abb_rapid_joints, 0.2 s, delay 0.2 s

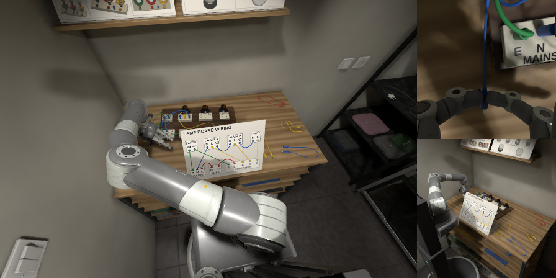R joints -66 80 -62 69 47 80 89, 622 390 42, 1 0 -100, -32 -95 0, 4, tips 0 -17 158, 30 117 163, 0 10 160, -30 125 156. Torso joints 840. Base. Head -9 55. Camera 11 145 878, 56 -9 -82, -16 -99 0
MoveAbsJ [-65.6,80.3,-62.1,69.3,46.9,79.8,88.5], vmax, fine, tool0;
g_MoveTo 3.6;
Set_thumb [0.0,-17.1,157.7];
Set_index [30.3,117.3,163.3];
Set_middle [0.0,9.8,160.0];
Set_ring [-30.3,125.1,156.4];
Set_torso [839.6];
Set_base [0.0,0.0,0.0];
Set_head [-9.3,55.1];

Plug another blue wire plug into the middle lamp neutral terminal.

MoveAbsJ [-68.6,74.9,-66.6,68.5,41.4,81.1,84.5], vmax, fine, tool0;
g_MoveTo 0.0;
Set_thumb [0.0,-9.3,153.7];
Set_index [30.3,121.0,160.1];
Set_middle [0.0,-3.0,152.8];
Set_ring [-30.3,125.5,156.1];
Set_torso [837.5];
